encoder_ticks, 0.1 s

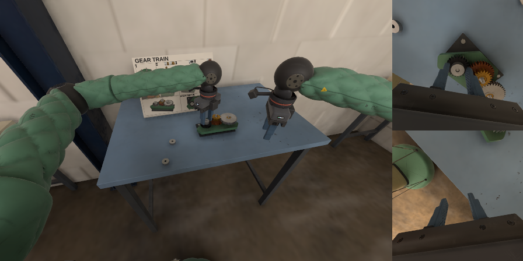R joints 85 62 -75 136 -85 99 -3, 540 -242 122, 0 0 -100, 97 -22 0, 44. L joints 84 28 -81 113 87 -98 128, 660 -25 75, 0 1 -100, 70 -72 -1, 35. Torso joints 578. Camera 146 0 483, 73 3 -68, 4 -100 0
3020,2752,1189,3590,1084,3172,2011,44,3005,2368,1127,3331,3041,934,3506,35,578

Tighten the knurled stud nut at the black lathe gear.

3018,2753,1188,3591,1081,3170,2011,44,2999,2367,1130,3331,3036,932,3765,0,581
